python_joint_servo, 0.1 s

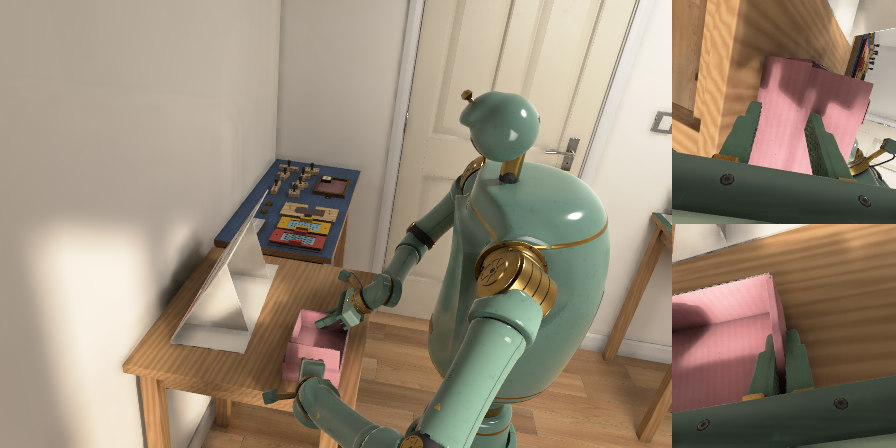R joints 30 32 -76 115 10 -95 109, 425 -109 24, 76 -1 -65, 0 -100 1, 6. L joints 41 55 -72 103 120 -26 17, 423 126 52, 26 -82 -51, 0 -52 85, 42. Torso joints 340. Base. Camera 291 999 910, 10 -88 -46, -98 -15 9
right.servo_j([0.532, 0.557, -1.322, 2.007, 0.179, -1.656, 1.900])
right.gripper.move(0.006)
left.servo_j([0.710, 0.962, -1.255, 1.792, 2.096, -0.462, 0.295])
left.gripper.move(0.042)
torso.move(0.340)
base.move(0.000, 0.000, 0.000)

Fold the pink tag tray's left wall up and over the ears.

right.servo_j([0.532, 0.557, -1.327, 1.997, 0.170, -1.650, 1.902])
right.gripper.move(0.000)
left.servo_j([0.964, 0.968, -1.529, 1.879, 1.716, -0.366, 0.724])
left.gripper.move(0.043)
torso.move(0.339)
